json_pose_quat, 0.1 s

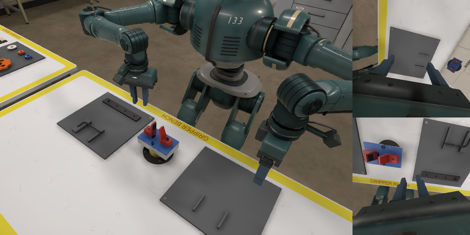R 396 -106 961, 0 0 -100, 37 -93 0, 26. L 428 331 1003, 1 0 -100, 100 0 1, 85. Base. Camera 825 345 1459, -60 -42 -68, -59 80 3
{"right": {"position": [0.396, -0.106, 0.961], "rotation": [0.000, -0.982, -0.187, -0.001], "gripper": 0.026}, "left": {"position": [0.428, 0.331, 1.003], "rotation": [0.002, 0.706, 0.708, 0.002], "gripper": 0.085}, "base": [0.000, 0.000, 0.000]}

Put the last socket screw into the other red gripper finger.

{"right": {"position": [0.393, -0.126, 0.957], "rotation": [0.000, -0.994, -0.113, -0.001]}}
